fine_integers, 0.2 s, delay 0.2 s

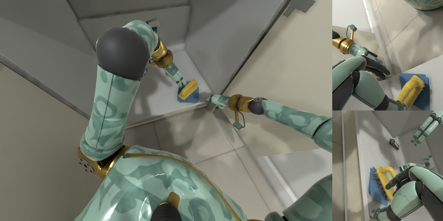R 466 -34 112, 32 10 -94, 10 98 14, 30, tips 13 10 105, 13 69 106, 5 37 62. L 446 161 203, 48 11 -87, 20 95 23, 60, tips 13 -3 105, 17 -75 105, 3 -75 106. Camera 111 30 576, 42 22 -88, 47 -89 0
46607,-3435,11238,1795,28117,1802,2975,1288,1024,10455,1257,6864,10573,540,3654,6216,44580,16136,20254,3447,26209,2435,5984,1278,-277,10479,1742,-7521,10536,294,-7520,10552

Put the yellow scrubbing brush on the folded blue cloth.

done
